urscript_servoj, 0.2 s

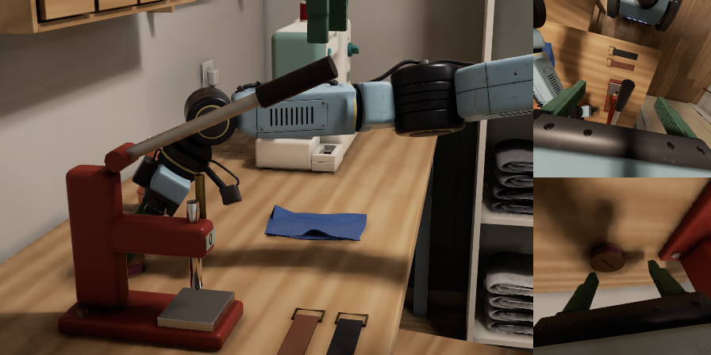R joints 74 22 -70 47 68 -56 4, 715 -204 58, 53 19 -83, -34 94 0, 80. L joints 130 -6 -101 59 132 -98 64, 414 -80 369, 0 0 -100, 0 100 0, 110. Torso joints 201. Camera 267 753 448, 24 -93 -28, -97 -25 -2
servoj([1.2912, 0.3794, -1.2284, 0.8194, 1.1843, -0.9702, 0.0670]) # right
rq_move(70) # right
servoj([2.2627, -0.1124, -1.7684, 1.0318, 2.2964, -1.7067, 1.1250]) # left
rq_move(0) # left
set_torso([0.201])

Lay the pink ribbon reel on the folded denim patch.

servoj([1.2798, 0.3700, -1.1936, 0.7340, 1.2104, -0.8908, -0.0310]) # right
